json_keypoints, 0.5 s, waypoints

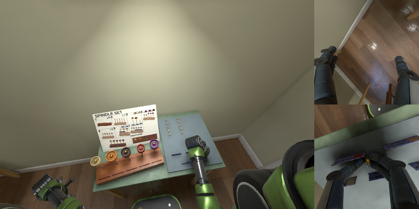R 354 -325 835, 0 0 -100, 20 98 0, 14, tips 0 -16 145, 12 15 147, -12 15 147. L 322 558 741, 30 29 -91, -71 -57 -42, 126, tips 0 75 145, 12 -74 147, -12 -74 147. Base. Head -9 49. Camera 109 -11 1716, 65 -10 -75, -15 -99 0
{"right": {"points": [354.1, -325.3, 954.8, 351.1, -341.8, 834.8, 357.8, -308.4, 834.9], "thumb": [0.0, -16.4, 145.2], "index": [11.5, 14.6, 146.7], "middle": [-11.5, 15.0, 146.7]}, "left": {"points": [286.2, 523.2, 849.7, 270.4, 516.3, 710.3, 373.8, 599.8, 771.0], "thumb": [0.0, 75.2, 145.4], "index": [11.5, -74.1, 146.5], "middle": [-11.5, -74.1, 146.5]}, "base": [0.0, 0.0, 0.000], "head": [-0.152, 0.850]}

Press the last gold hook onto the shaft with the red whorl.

{"right": {"points": [353.8, -326.0, 954.7, 351.8, -337.2, 834.7, 356.4, -314.3, 834.7], "thumb": [0.0, -9.8, 145.7], "index": [11.5, 10.3, 146.5], "middle": [-11.5, 9.9, 146.6]}, "left": {"points": [286.1, 523.2, 849.6, 270.3, 516.5, 710.2, 373.7, 599.9, 771.0]}}
